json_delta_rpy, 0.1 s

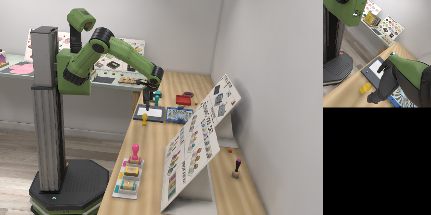R 440 -270 120, 1 0 -100, -8 100 0, 48, tips 15 4 125, 15 89 125, 6 44 74, -10 40 66. Base. Camera 288 -1604 675, 16 91 -39, 99 -13 10

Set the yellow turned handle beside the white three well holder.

{"arm": {"position": {"x": 0.3, "y": -0.3, "z": -5.1}, "rotation": {"roll": -0.1, "pitch": 0.0, "yaw": 0.3}, "grip": 0.35, "thumb": {"thumb_x": 0.3, "thumb_y": 6.5, "thumb_z": 0.7}, "index": {"index_x": 0.3, "index_y": -5.6, "index_z": 0.7}}}
